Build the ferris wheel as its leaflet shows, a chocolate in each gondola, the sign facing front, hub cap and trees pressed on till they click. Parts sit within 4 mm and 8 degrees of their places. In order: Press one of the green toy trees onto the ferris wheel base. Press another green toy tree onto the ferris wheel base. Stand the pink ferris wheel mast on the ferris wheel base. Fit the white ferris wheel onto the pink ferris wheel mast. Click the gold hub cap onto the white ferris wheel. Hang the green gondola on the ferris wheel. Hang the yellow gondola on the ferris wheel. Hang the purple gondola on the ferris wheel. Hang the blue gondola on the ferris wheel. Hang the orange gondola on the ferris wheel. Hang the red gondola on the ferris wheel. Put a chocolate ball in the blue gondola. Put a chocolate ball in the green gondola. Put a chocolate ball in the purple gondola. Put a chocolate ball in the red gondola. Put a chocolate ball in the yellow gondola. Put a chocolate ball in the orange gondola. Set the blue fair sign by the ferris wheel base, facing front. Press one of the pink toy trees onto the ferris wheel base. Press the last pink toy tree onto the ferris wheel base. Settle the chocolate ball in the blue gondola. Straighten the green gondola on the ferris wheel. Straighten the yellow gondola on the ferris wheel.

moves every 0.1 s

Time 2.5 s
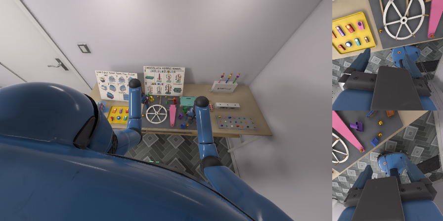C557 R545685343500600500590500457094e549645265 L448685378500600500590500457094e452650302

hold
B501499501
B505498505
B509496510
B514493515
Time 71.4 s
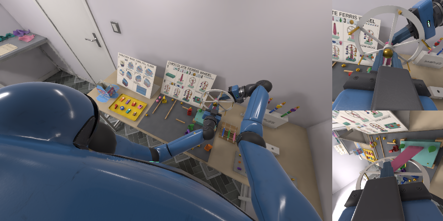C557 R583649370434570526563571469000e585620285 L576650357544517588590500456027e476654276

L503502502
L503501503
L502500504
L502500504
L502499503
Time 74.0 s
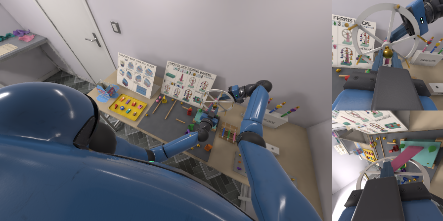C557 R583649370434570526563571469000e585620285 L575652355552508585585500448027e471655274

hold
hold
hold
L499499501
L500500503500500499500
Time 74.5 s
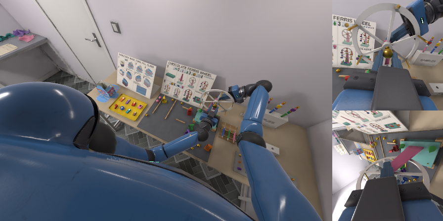C557 R583650370434570526563571469000e585620285 L575652355552508585585500448027e471655274

L501500503
L502500503
L502500504
L501500504
hold
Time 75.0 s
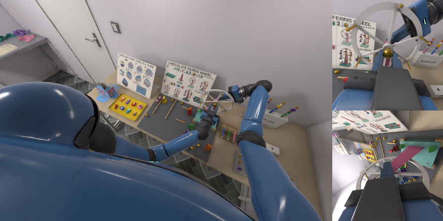C557 R583650370434570526563571469000e585620285 L576652357552507585585500448027e472655275

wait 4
L501500499
hold
hold
hold
R499500499 L501499502
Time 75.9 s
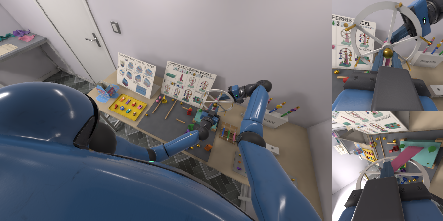C557 R583650370434570526563571469000e585620285 L576652357552507585585500448027e472655275

R499500498 L503499504
R499500497 L503500505
R499500497 L502501505
L501500505
hold
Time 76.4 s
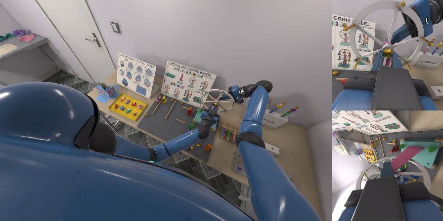C557 R583649370435570527563571469000e585621284 L577652358553507585585500447027e473654276

R498501499 L500499502
R499500500 L499499500
R500500501 L499499498
R501501501 L498499496
hold
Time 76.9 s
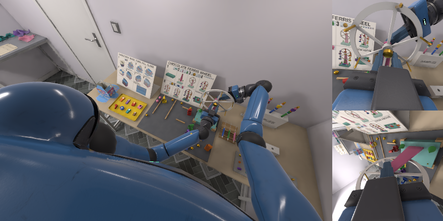C557 R583650370434570526563571469000e585620285 L577652358552507585585500448026e473654275

L499500498
hold
hold
R500500499 L501499501
R499500498 L502499503
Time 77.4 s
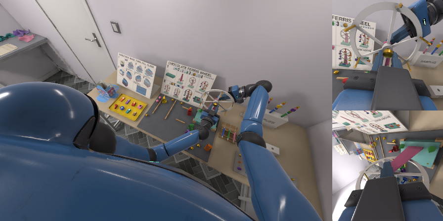C557 R583650370434570526563571469000e585620285 L577652358552507585585500448026e473654275

R499500498 L502500504
R498499498 L501500504
R498499497 L501500504
L502500505
hold
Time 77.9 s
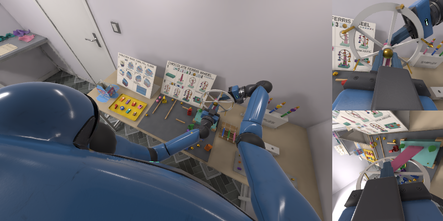C557 R583649370435571527563571469000e585621284 L578652359552507585585500447026e474654276

hold
R499502499 L500502501500500501504
R499501500 L498502498
R500500501 L497502497
R501500502 L497502496
L498502497
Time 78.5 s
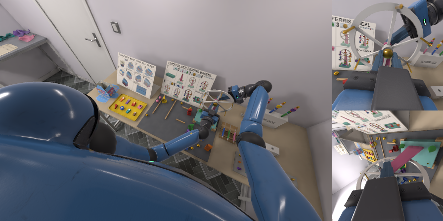C557 R583650370434570526563571469000e585620285 L577652358552507585585501447026e473654276

hold
R500500500
hold
hold
hold
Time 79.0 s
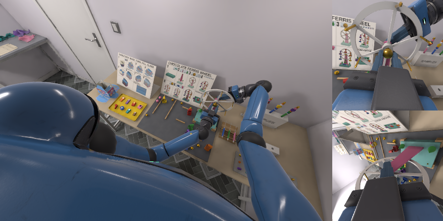C557 R583650370434570526563571469000e585620285 L577652358552507585585501447026e473655275

hold
R499499499 L501500501
R498499498 L502499503
R498500497 L502499504
R498500497 L502500505
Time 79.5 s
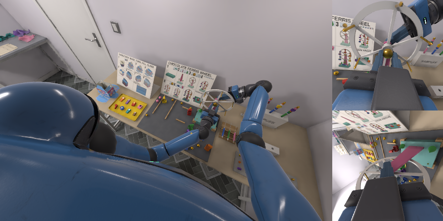C557 R583650370434571527563571469000e585621285 L577652358553507585585501447027e473654276

R497501496 L503500507
R497501495 L504498507
L503498506
hold
R498502497 L500498502
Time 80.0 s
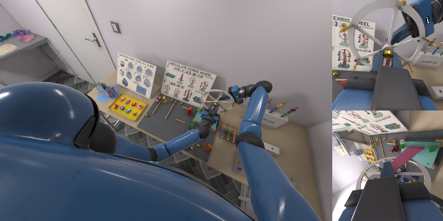C557 R583649370435571528563571469000e584622284 L578653359553507585585501447027e474654276

R500502499 L498497499
R501501502 L496497497
R501500503 L496499495
L497500495
hold
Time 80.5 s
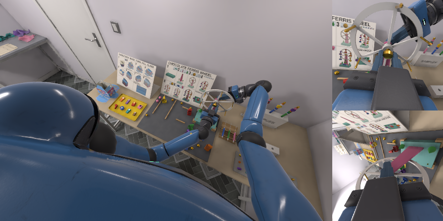C557 R583650370434570526563571469000e585620285 L576652358552507585585501447027e473655275

hold
hold
L495502487498499500500
L490504476495498499500
R500499499 L491508478490496499500
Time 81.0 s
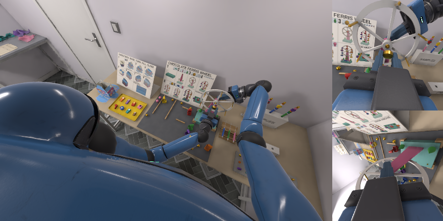C558 R583650370434570526563571469000e585620285 L574653352551510585586498449027e469655273

L495512485485495500500
L499514490483494500500
L501515492483493500500
L501515494483493500500
L501514494483494499500
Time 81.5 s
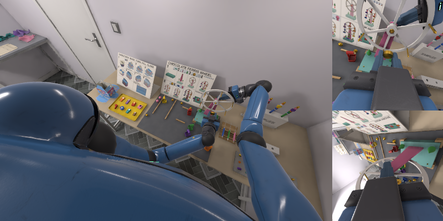C557 R583650370434570526563571469000e585620285 L573661346541536584591483462027e474654273

L500514493483494499500
L499513492483494500500
L500513492483494500500
L502513494483494500500
L502514493483494500500
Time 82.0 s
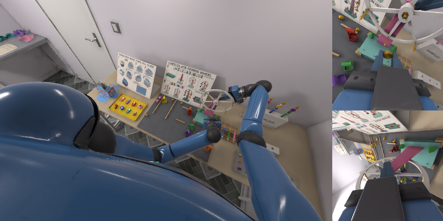C557 R584650370434570526563571469000e585620285 L574669342533561572594473480027e481652276

L501513491483493499500
L500513491483493499500
L500513491483494500500
L500513492483494500500
L500512492483494499500
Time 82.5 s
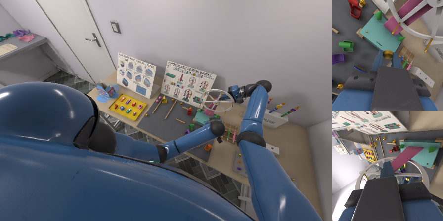C557 R584650370434570526563571469000e585620285 L574676337525582552595469502027e487650280

L500512491483494499500
L502512491483494500500
L502513491483494500500
L502513491483494499500
L501512491483494499500
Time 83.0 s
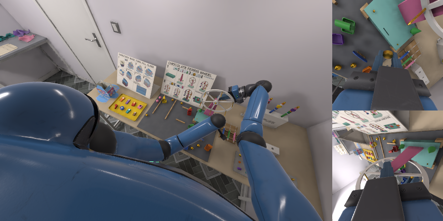C557 R584650370434570526563571469000e585620285 L575684332522594526593472524027e491647284

L500510491483494499500
L500510491482494500500
L502510491483494500500
L502510491483494499500
L502510491483493499500
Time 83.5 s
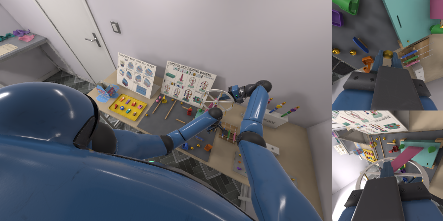C557 R584650370434570526563571469000e585620285 L575690327522598496589482542027e494644290

L502510491483493499500
L503510489483494499500
L503512490483494499500
L502515491484494500500
L501520494489496500500
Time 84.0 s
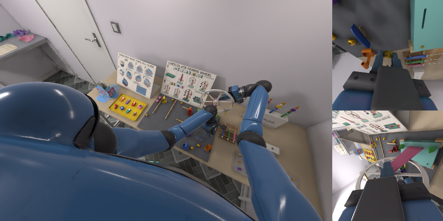C557 R584650370434570526563571469000e585620285 L577697322525591467582498557027e496641296

L501522497495498499500
L500516498498499499500
L499508499
L499505500
L500505500
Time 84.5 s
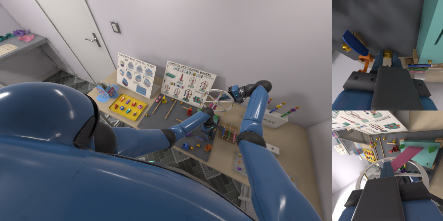C557 R584650370434570526563571469000e585620285 L577705321526589463581500558027e497640297

hold
L500500500
hold
hold
L500500500500500500514
L500500500500500500509
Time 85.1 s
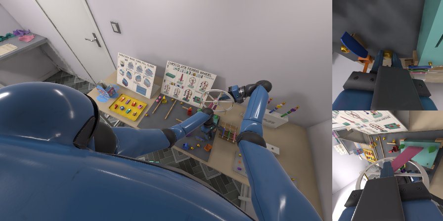C557 R584650370434570526563571469000e585620285 L577706321526589463581500558027e497640297

hold
hold
hold
hold
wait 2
L499499500500500500486
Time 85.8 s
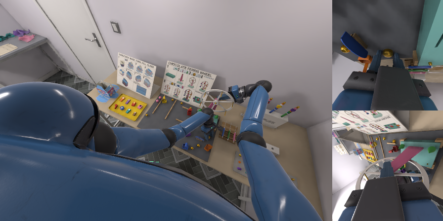C557 R584650370434570526563571469000e585620285 L577706321526589463581500558036e497640297

hold
L500500500
hold
L500497500500500500493
L500492500
